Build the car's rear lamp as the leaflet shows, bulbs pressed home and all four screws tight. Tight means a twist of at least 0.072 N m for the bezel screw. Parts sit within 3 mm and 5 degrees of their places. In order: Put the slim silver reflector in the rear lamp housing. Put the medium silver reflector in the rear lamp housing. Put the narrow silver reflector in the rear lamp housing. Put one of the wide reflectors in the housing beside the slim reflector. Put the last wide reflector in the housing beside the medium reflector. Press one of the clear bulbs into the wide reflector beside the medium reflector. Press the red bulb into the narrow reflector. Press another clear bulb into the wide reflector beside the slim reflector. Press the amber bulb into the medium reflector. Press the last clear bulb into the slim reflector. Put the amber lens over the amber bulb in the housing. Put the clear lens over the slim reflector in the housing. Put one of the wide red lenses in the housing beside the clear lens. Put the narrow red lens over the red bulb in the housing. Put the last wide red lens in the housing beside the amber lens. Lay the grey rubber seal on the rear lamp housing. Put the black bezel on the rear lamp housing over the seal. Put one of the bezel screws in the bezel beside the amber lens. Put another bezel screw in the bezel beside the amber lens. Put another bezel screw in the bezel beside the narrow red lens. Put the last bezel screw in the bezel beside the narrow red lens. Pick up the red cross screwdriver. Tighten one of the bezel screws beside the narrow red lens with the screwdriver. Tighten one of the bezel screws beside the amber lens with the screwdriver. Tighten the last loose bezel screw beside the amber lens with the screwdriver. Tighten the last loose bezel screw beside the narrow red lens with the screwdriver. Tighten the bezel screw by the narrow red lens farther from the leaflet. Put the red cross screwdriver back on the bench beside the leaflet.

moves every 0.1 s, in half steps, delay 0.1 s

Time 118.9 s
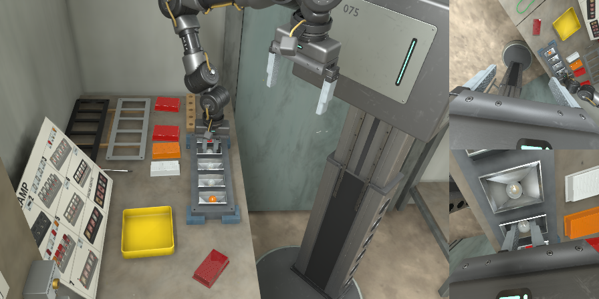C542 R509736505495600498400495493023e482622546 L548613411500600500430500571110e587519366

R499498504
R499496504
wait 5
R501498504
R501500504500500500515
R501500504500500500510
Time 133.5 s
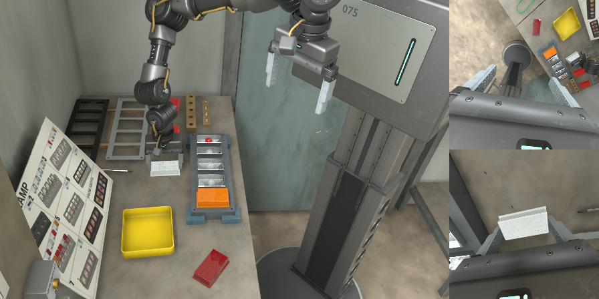C542 R472742492501600500401500488090e475624532 L548612411500600500430500571110e588519366

hold
R500500500
hold
hold
R500486500
R500470500
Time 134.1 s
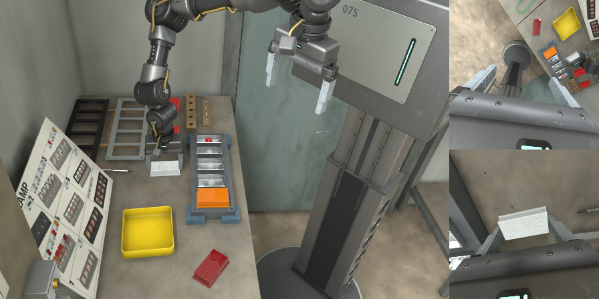C542 R472742492500600500401501488090e474624532 L548612411500600500430500571110e588519366

R499452498
R498442499
R502440501500500500500
R508444502
R521458508500502500500
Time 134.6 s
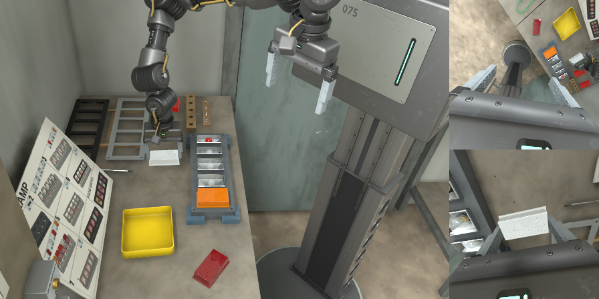C542 R472728492500600500401500488090e474617537 L548612411500600500430500571110e588519366

R536472513
R551486519
R564496525500502500500
R581500530500504500500
R592498535501504498500
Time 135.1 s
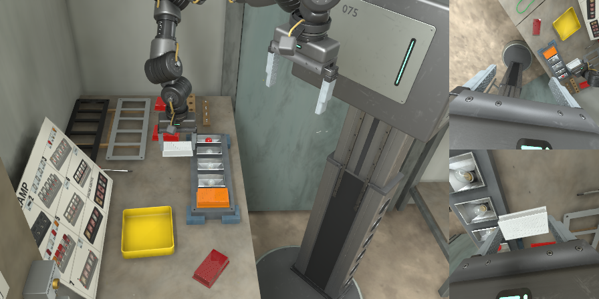C542 R485723496499600500401499490090e476612543 L548612411500600500430500571110e588519366

R588498534499504498500
R574498530
R558500523500502500500
R545504516500502500500
R532512512
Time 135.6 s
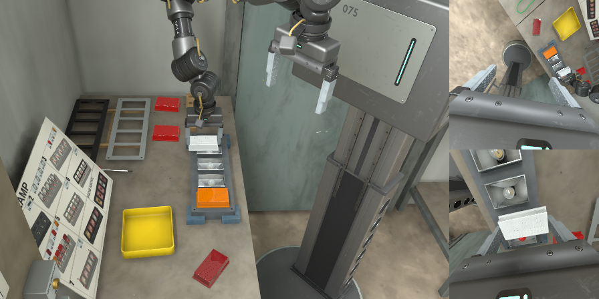C542 R505723504500600500400500493090e480612548 L548612411500600500430500571110e588519366

R522518509
R512518503
R506512502e497508491
hold
hold
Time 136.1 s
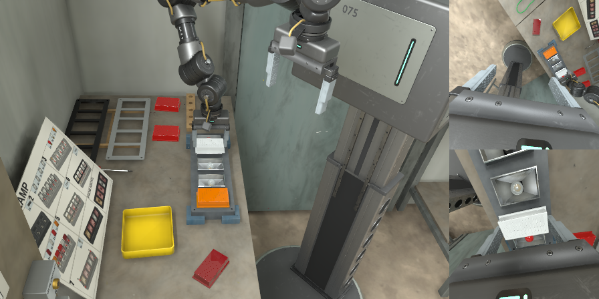C542 R509727505500600500400500493090e480615548 L548613411500600500430500571110e588519366

hold
hold
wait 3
R500510500
R500520500502502501500
R500520500
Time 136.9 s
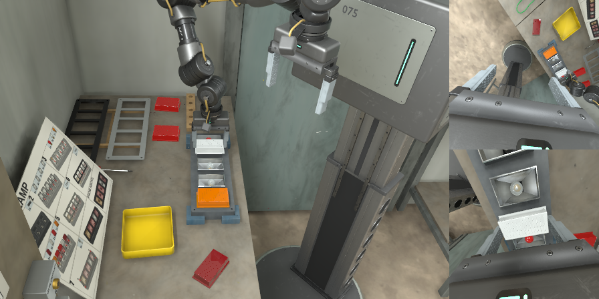C542 R509728505500600500400500493090e480616548 L548612411500600500430500571110e588519366

R500516500500500500500
R500514500
R500510500
R498506499
hold
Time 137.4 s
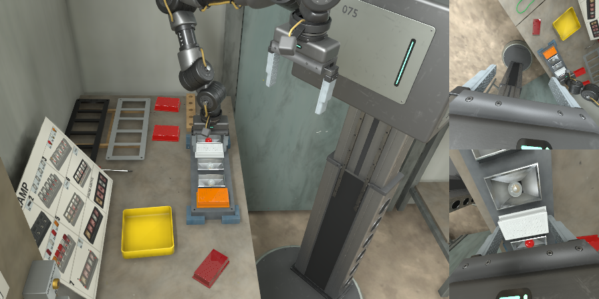C542 R509732505500600500400500493090e480619546 L548612411500600500430500571110e588519366

hold
hold
R500500500500500500514
R500500500500500500509
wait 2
R500494500
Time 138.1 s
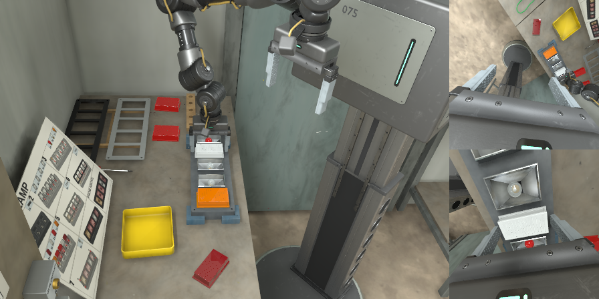C542 R509732505501600500400501493104e480619546 L548612411500600500430500571110e588519366

R500482500
R497470503
R489464507
R476470518502502501500
R465484527500502500504
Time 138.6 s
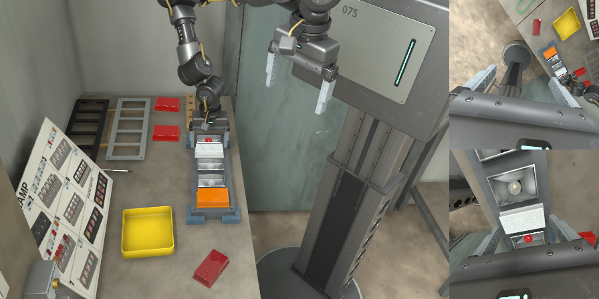C542 R507727506500600500400500493099e480614548 L548612411500600500430500571110e588519366

R453496538500502500503
R441502551500504500500
R430504561500506500500
R420504566
R419502564500504500503
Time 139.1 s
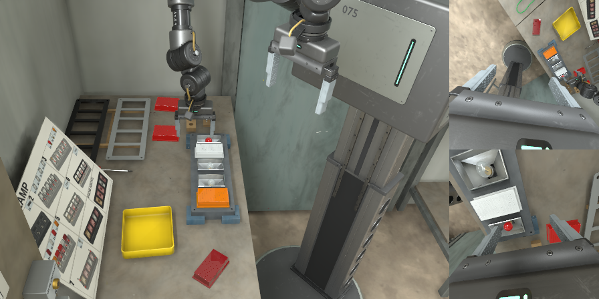C542 R494725518500600501400500497102e482604554 L548612411500600500430500571110e588519366

R421500562500504500500
R427500558499504502500
R440500547499504502500
R453498538
R467498528500502500500
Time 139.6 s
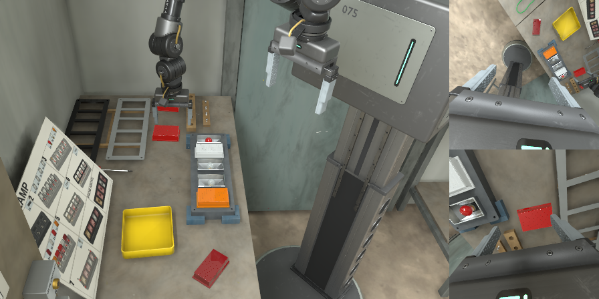C542 R474726534500600500400500500105e483598557 L548612411500600500430500571110e588519366

R478500517500502500500
R487500509500502500504
R494500505
hold
R500500500502500501497
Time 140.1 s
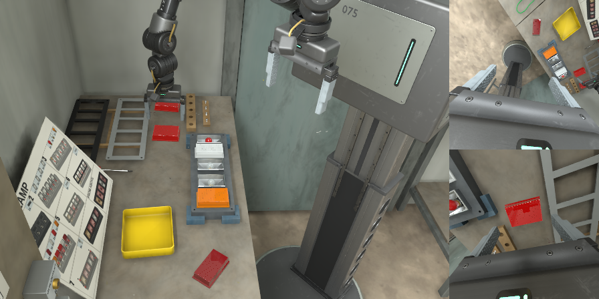C542 R469725538501600500400501502109e484598557 L548612411500600500430500571110e588519366

hold
hold
hold
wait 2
R502514501
R502532501
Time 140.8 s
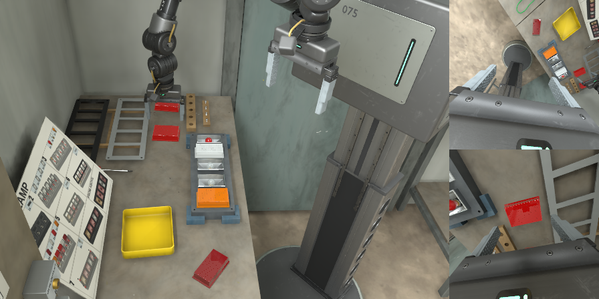C542 R468726538500600501400500502106e483598557 L548612411500600500430500571110e588519366

R502552499498498501500
R502562499
R500556500
R500540500
R501524498
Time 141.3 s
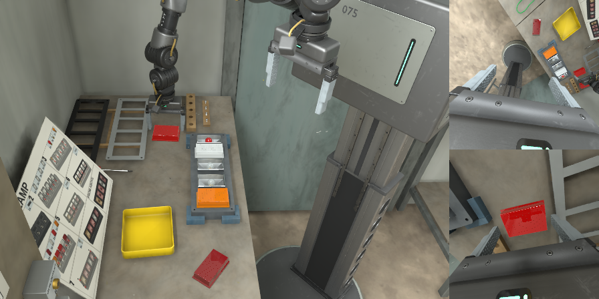C542 R469738538500600499400500501106e482609553 L548612411500600500430500571110e588519366

R501512498
hold
hold
R500498500500500500477
R500500500
hold
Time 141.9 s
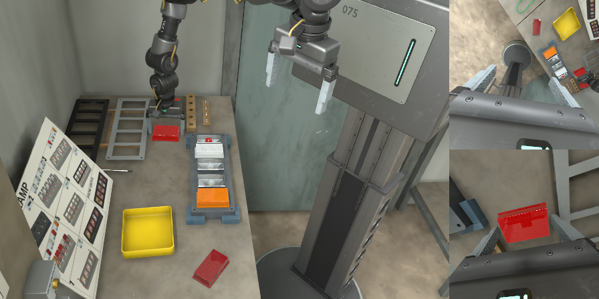C542 R469742538500600499400500501105e482612552 L548612411500600500430500571110e588519366

hold
hold
hold
hold
R500500500500500500504
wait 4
R500486500
R500470500
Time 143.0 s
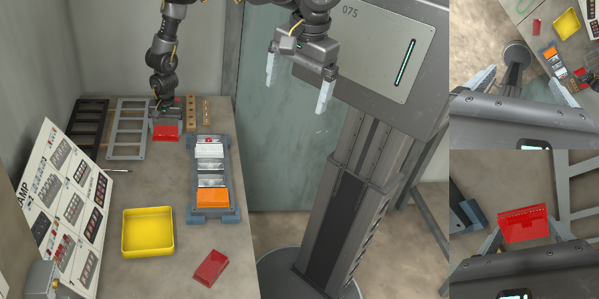C542 R469742538500600499400500501090e482612552 L548612411500600500430500571110e588519366

R500450500
R502438499
R503436497
R508444494
R515460484500498500500
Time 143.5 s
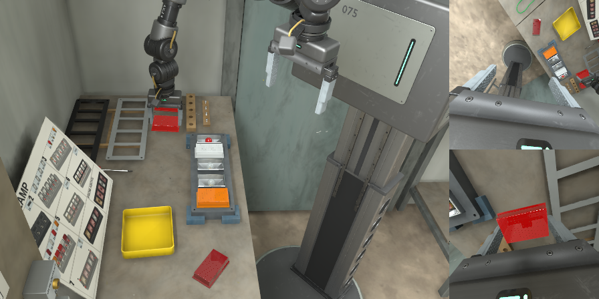C542 R469729538500600499400500501090e483601556 L548612411500600500430500571110e588519366

R524474469
R536488454501498498500
R546496443501498498500
R558500430500496500500
R567502422500496500500
